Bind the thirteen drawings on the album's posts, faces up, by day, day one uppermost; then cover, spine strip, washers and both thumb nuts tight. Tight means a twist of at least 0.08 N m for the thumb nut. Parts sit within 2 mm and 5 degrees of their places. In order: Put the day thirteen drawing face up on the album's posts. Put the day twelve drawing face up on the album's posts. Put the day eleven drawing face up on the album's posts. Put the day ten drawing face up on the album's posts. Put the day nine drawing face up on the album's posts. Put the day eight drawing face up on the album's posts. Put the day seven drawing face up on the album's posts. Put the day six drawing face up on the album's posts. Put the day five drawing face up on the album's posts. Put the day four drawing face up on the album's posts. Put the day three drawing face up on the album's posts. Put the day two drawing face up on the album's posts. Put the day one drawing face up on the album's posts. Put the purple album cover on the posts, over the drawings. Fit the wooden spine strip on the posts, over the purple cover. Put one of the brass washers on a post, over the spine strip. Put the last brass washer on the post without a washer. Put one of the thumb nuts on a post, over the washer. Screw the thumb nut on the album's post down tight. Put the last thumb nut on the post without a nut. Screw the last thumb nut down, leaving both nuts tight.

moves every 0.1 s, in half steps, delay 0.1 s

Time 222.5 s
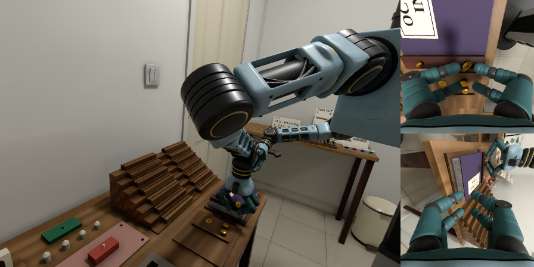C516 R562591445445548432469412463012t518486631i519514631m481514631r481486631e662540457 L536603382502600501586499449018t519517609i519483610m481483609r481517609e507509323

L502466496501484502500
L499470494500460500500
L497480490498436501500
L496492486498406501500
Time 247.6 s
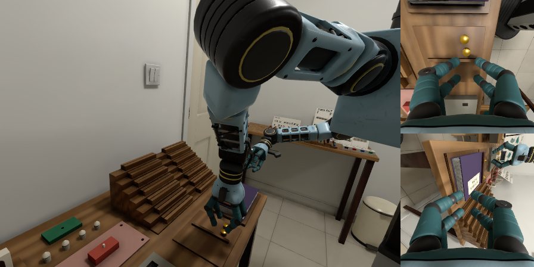C516 R562590445445548432469412463012t518486631i519514631m481514631r481486631e662540457 L524596361501600501586499449025t519520631i519479631m481480631r481520631e511487308

L501548502
L500554500
L501550502
L501540502
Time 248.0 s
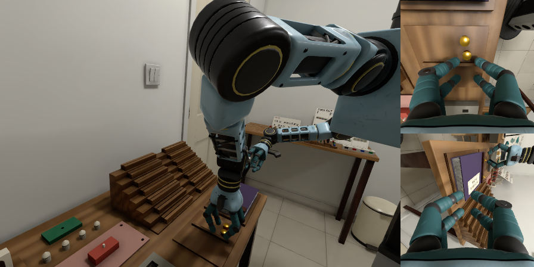C516 R562590445445548432469412463012t518486631i519514631m481514631r481486631e662540457 L523602361501600500586499449025t519520631i519479631m481480631r481520631e510492310

L503526501
hold
hold
hold
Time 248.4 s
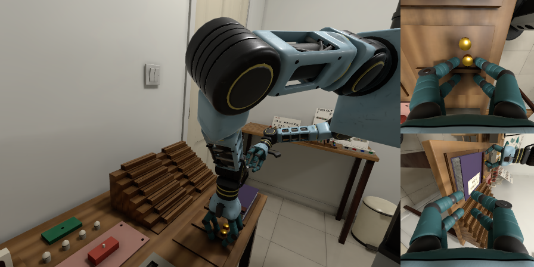C516 R562590445445548432469412463012t518486631i519514631m481514631r481486631e662540457 L523608362501600501586499449025t519520631i519479631m481480631r481520631e509496312

hold
Lt500495500i500505500m500505500r500496500
hold
Lt500495500i500506500m500505500r500496500
Lt500499500i500502500m500502500r500499500
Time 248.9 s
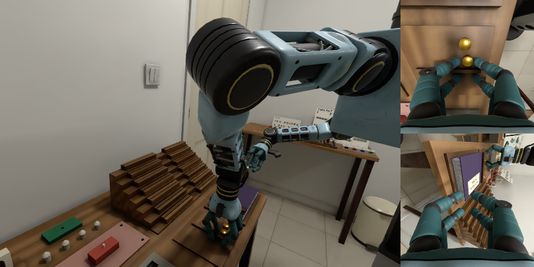C516 R562591445445548432469412463012t518486631i519514631m481514631r481486631e662540457 L523608362501600501586500449020t519517631i519481631m481482631r481518631e509496312

L503498498t500489496i500517493m500517493r500484494
L503494498t500481491i500528485m500527485r500473486
L503482498t500480490i500530483m500528484r500472485
L504466500t500483493i500525488m500515492r500485492
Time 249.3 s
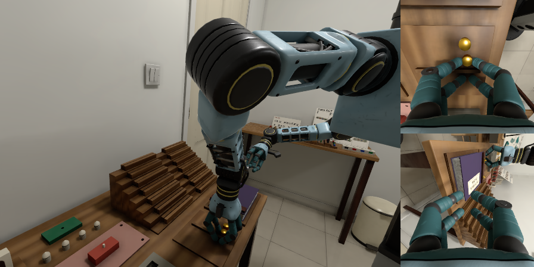C516 R562591445445548432469412463012t518486631i519514631m481514631r481486631e662540457 L523608362501600501586499449013t519514630i519485630m481494627r481506627e509496312

L504452500t500490497i500516494m500506498r500494498
L504440500t500494499i500511497m500501501r500500501
L504438500500494500500t500493498i500511496r500499500
L505442501500484500500i500513495m500503499r500497499
